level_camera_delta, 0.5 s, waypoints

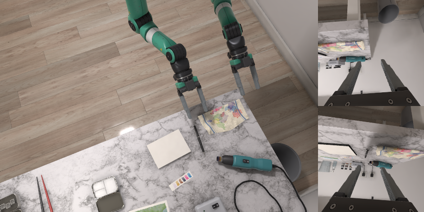R 150 905 300, 36 50 -79, 91 0 42, 60. L 370 905 399, 35 49 -80, 91 1 41, 60. Base. Camera 989, 0 94 34, 100 0 0

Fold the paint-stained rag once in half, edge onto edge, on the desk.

R472488524497500499501 L500488538497500498500 B500499500
